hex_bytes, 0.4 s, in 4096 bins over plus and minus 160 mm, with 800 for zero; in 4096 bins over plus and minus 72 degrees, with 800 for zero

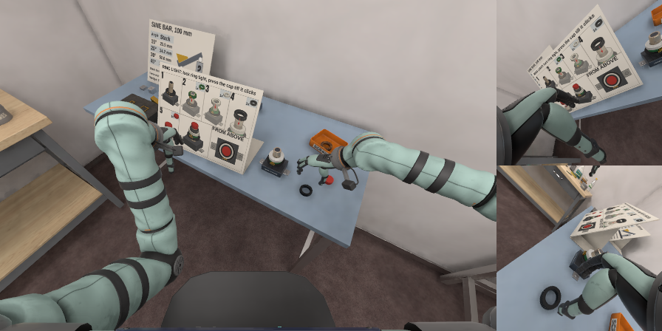R 198 517 353, 0 100 0, -80 -1 60, 60, tips 13 3 105, 18 75 105, 4 76 105. L -195 398 342, 0 100 0, 0 0 -100, 81, tips 13 10 103, 18 -89 104, 3 -90 105. Base. Head 0 50. Camera 1462, 0 79 61, 100 0 0

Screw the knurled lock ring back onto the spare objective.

8127B3A0F7FB7FE783418800800800800800800800800800800800800800800800000800800800800800800800800800800800800800800
